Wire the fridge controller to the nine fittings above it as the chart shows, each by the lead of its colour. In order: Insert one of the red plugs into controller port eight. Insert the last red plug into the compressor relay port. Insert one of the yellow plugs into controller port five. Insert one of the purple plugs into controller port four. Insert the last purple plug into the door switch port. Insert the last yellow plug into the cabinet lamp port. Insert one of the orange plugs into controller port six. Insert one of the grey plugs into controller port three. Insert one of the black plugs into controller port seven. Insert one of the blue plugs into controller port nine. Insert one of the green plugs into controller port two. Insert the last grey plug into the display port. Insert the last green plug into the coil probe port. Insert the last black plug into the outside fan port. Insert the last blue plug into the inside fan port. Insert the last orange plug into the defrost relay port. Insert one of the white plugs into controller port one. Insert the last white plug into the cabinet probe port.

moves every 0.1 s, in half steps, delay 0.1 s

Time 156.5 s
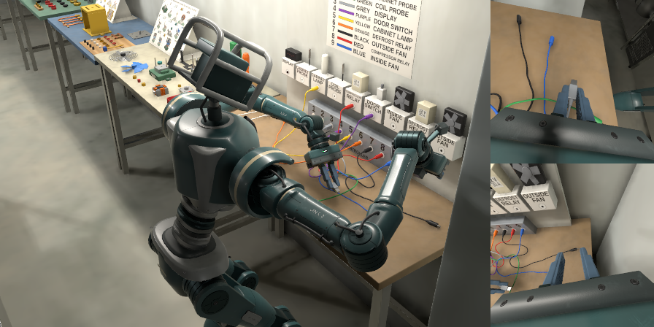C531 R623688547551571549569500428030e558676461 L564729600533571438412500453015e491688686

L469464617500440500500
L467468624499436501500
L467470627499436501500
L467472627500436500500
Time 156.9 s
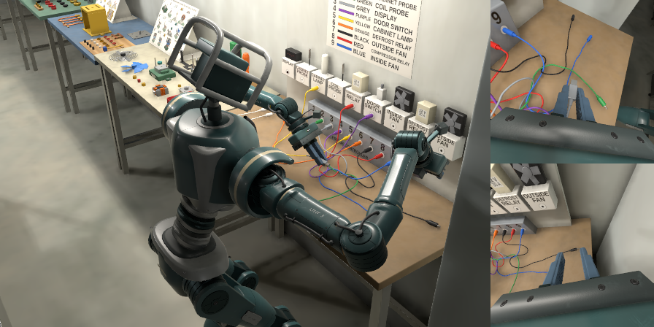C531 R623688547551571549569500428030e558676461 L558722627558570459442500419015e467681696

L467474627501436501500e404480513
L467474630501436501500
L466476631500438500500
L466476631500438500500
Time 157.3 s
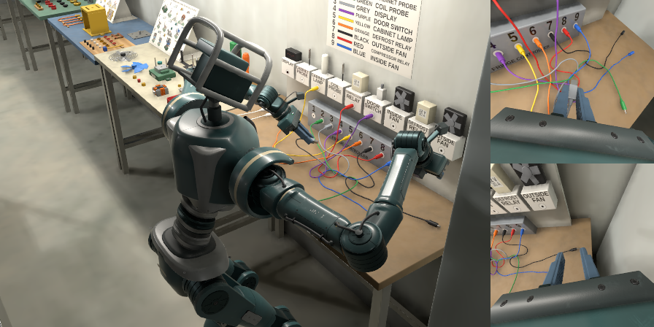C531 R623688547551571549569500428030e558676461 L551716654570570489485500401015e446678698

L466478628500440503500
L466478628501442501500
L466478625500448500500e456490490
L466482620500458500500
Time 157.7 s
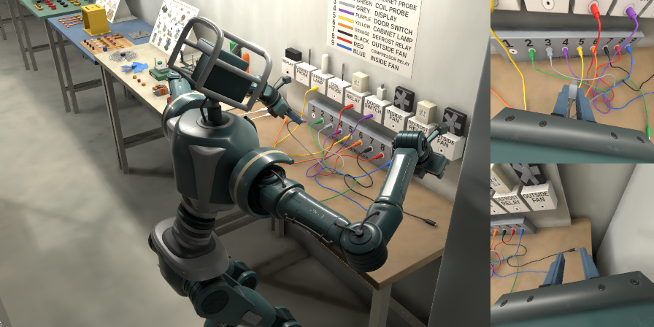C531 R623688547551571549569500428030e558676461 L544712678569571516522500403015e437678697

L468484613501466501500
L468486604501474501500
L471486599500482500500
L472488592500486500500
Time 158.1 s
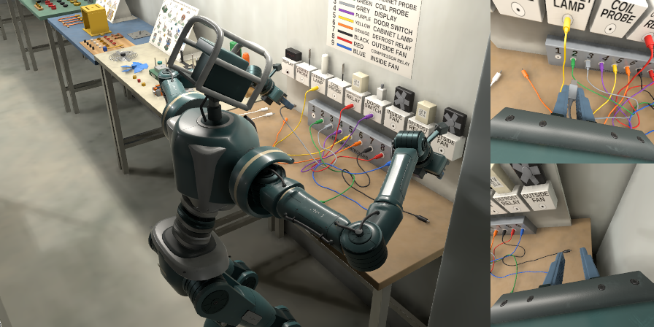C531 R623688547551571549569500428030e558676461 L538708702563571531544500410015e429677695

L475488583500486500500
L481492561501490501500
L488494539501494501500
L494496520501496499500
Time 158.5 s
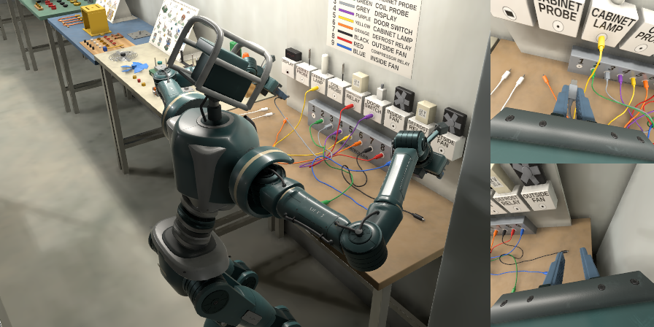C531 R623688547551571549569500428030e558676461 L533706717560571536551500414015e425677693

hold
hold
hold
L496498510
L490496524
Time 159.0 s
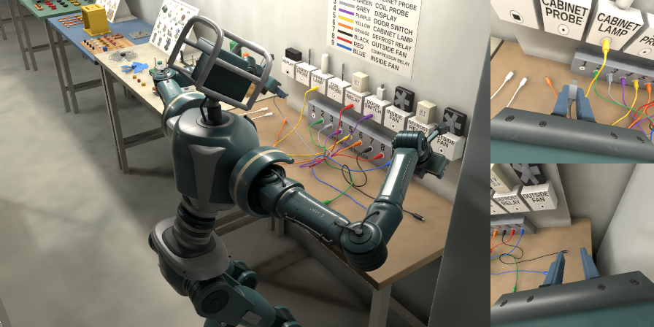C531 R623688547551571549569500428030e558676461 L533706719560571537552500415015e424677693

L484492546
L478490563
L474488573
L474486579501500501500
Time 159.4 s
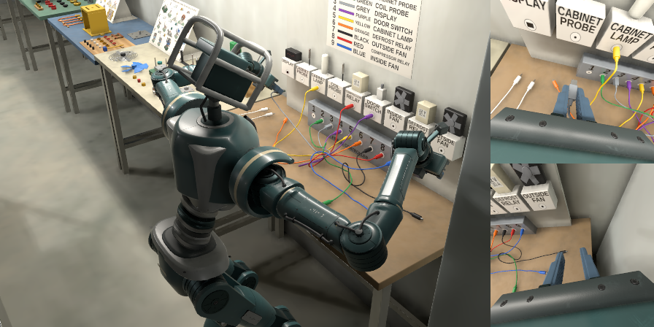C531 R623688547551571549569500428030e558676461 L529704730560571537552499415015e423677693

L478486578
L485490573
L492492569
L498494566
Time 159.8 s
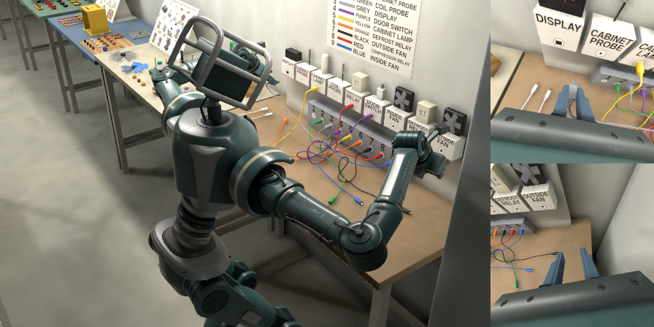C531 R623688547551571549569500428030e558676461 L525702744560571537552500415015e425677693

Re500502500 L509496561e537490512
L522498551
L531498540
L531504529
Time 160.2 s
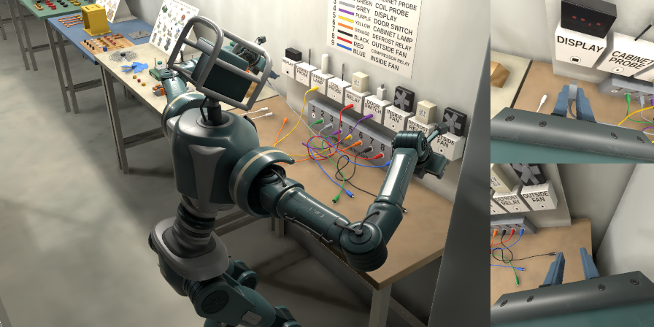C531 R623688547551571549569500428030e558676461 L529701758560571537552500415015e435675696

L521504519
L513502510
hold
hold
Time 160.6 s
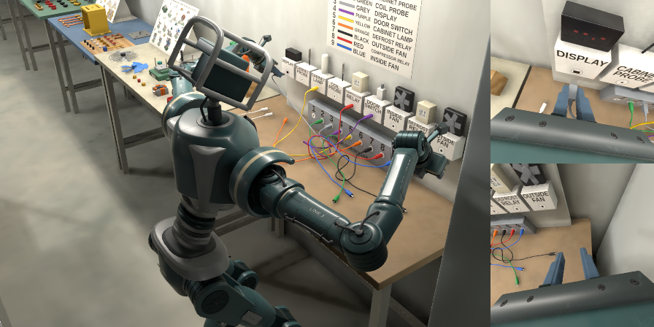C531 R623688547551571549569500428030e558676461 L533701761560571537552500415015e440675697

hold
hold
L503500500512498483500
L507500501520494469500
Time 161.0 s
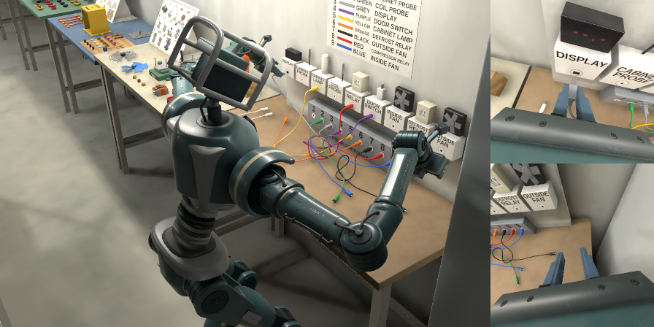C531 R623688547551571549569500428030e558676461 L533701761561569538552500415015e440675697

L508498503516496476500
L514498506
L514500509
L511500509
